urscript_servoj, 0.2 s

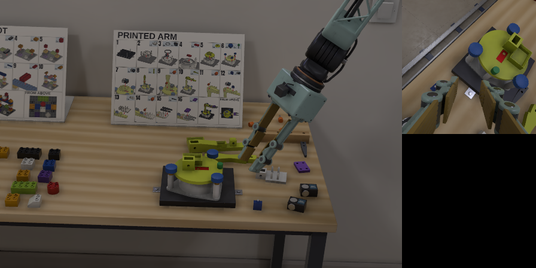R joints 39 30 122 73 26 40, 680 -347 920, 49 13 -86, 51 -85 16, 41. Torso joints 42. Base. Camera 836 1163 1813, -1 -88 -48, -100 -1 4
servoj([0.6798, 0.5285, 2.1375, 1.2757, 0.4452, 0.7059])
rq_move(196)
set_torso([0.042])
set_base([0.000, 0.000, 0.0000])

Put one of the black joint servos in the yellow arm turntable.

servoj([0.6394, 0.5018, 2.1337, 0.9028, 0.3960, 0.9436])
rq_move(191)
set_base([0.000, 0.000, 0.0001])
